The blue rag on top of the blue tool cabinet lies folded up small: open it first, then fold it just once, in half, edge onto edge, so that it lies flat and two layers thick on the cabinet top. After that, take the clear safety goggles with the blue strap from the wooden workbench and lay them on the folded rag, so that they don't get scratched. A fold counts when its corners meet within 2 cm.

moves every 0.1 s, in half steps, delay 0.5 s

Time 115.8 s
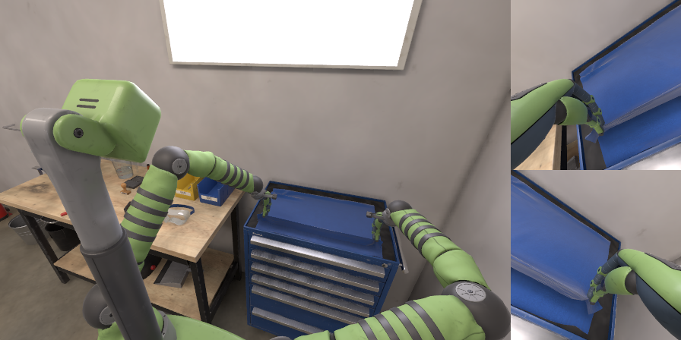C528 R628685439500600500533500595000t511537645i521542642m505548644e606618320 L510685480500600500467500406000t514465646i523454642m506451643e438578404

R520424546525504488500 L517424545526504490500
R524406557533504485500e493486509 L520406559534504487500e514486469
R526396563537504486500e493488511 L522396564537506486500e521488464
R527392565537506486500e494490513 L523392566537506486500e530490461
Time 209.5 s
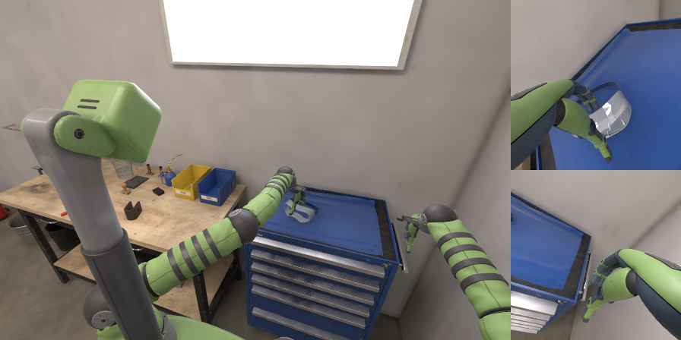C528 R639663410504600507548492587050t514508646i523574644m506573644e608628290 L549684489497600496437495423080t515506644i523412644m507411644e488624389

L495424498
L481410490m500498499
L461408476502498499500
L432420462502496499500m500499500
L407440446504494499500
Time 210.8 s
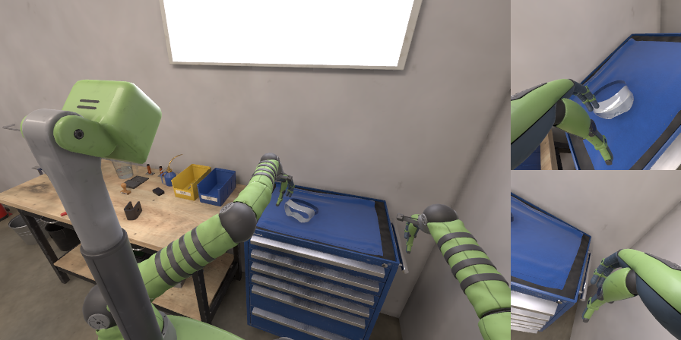C528 R639663410504600507548492587050t514508646i523574644m506573644e608628290 L527662476498600498441498420084t515508644i523410644m506409644e486601367

L446488471500496500500
L470494484
hold
hold
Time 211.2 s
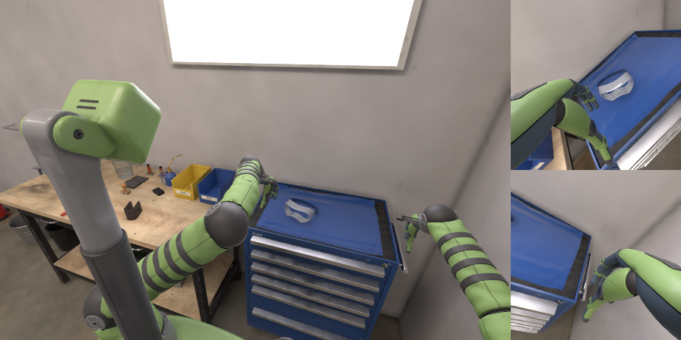C528 R639663410504600507548492587050t514508646i523574644m506573644e608628291 L508658466500600500444500417084t515508644i523410644m506409644e480591353

hold
hold
hold
hold
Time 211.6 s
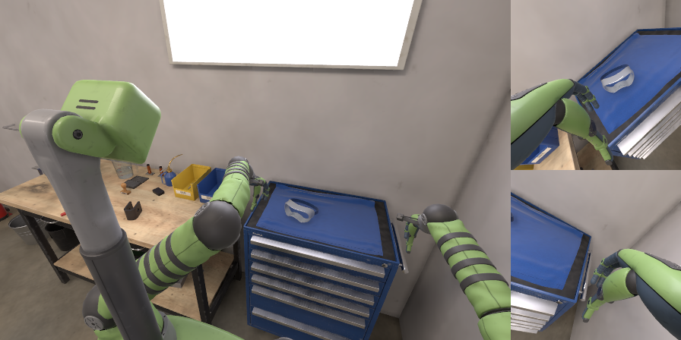C528 R639663410504600507548492587050t514508646i523574644m506573644e608628291 L502657463500600500445500416084t515508644i523410644m506409644e478588349

hold
hold
hold
hold
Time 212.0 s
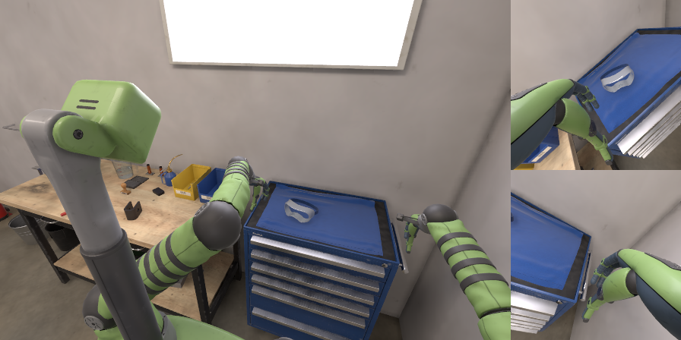C528 R639663410504600507548492587050t514508646i523574644m506573644e608628291 L502657463500600500445500416084t515508644i523410644m506409644e478588349

hold
hold
hold
hold
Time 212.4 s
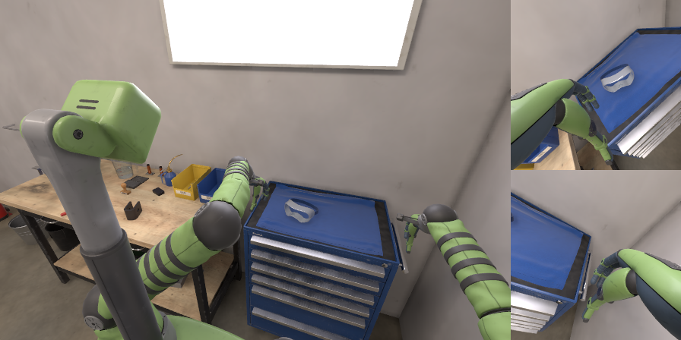C528 R639663410504600507548492587050t514508646i523574644m506573644e608628291 L502657463500600500445500416084t515508644i523410644m506409644e478588349

done
